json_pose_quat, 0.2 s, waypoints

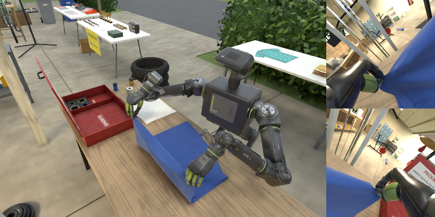R 531 -286 253, 25 -5 -97, 95 -18 25, 0, tips 17 40 125, 22 54 127, 9 52 126, -13 47 121, -28 49 110. L 565 134 148, 24 -5 -97, -95 17 -25, 0, tips 12 -51 119, 21 -57 126, 4 -59 126, -12 -50 122, -28 -52 109. Base. Camera 1023 401 890, -59 -56 -58, -69 72 0
{"right": {"position": [0.531, -0.286, 0.253], "rotation": [0.099, 0.762, 0.634, 0.081], "gripper": 0.000, "thumb": [0.017, 0.040, 0.125], "index": [0.022, 0.054, 0.127], "middle": [0.009, 0.052, 0.126], "ring": [-0.013, 0.047, 0.121], "little": [-0.028, 0.049, 0.110]}, "left": {"position": [0.565, 0.134, 0.148], "rotation": [0.078, -0.638, 0.760, -0.096], "gripper": 0.000, "thumb": [0.012, -0.051, 0.119], "index": [0.021, -0.057, 0.126], "middle": [0.004, -0.059, 0.126], "ring": [-0.012, -0.050, 0.122], "little": [-0.028, -0.052, 0.109]}, "base": [0.000, 0.000, 0.000]}

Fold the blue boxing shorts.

{"right": {"position": [0.506, -0.281, 0.262], "rotation": [0.109, 0.761, 0.634, 0.086], "thumb": [0.021, 0.084, 0.097], "index": [0.018, 0.026, 0.112], "middle": [0.005, 0.039, 0.119], "little": [-0.028, 0.050, 0.110]}, "left": {"position": [0.550, 0.136, 0.152], "rotation": [0.088, -0.637, 0.759, -0.103], "thumb": [0.020, -0.078, 0.102], "index": [0.019, -0.032, 0.114], "middle": [0.004, -0.045, 0.119]}}
